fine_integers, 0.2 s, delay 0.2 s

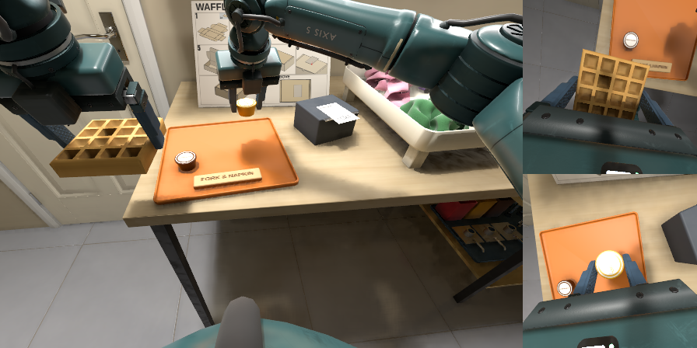R 594 -7 114, 41 7 -91, 17 -99 0, 46. L 390 175 164, 30 0 -95, 0 -100 0, 105. Base. Head -4 42. Camera 113 -6 339, 74 -5 -67, -7 -100 0
59450,-668,11413,-30266,-2587,-6586,4574,38976,17524,16448,31017,13,4826,10478,0,0,0,-706,7318

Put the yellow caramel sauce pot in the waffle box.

54209,-4261,13868,-30342,-2331,-6444,4185,38969,17522,16471,31025,15,4836,9979,-1,0,0,-710,7317
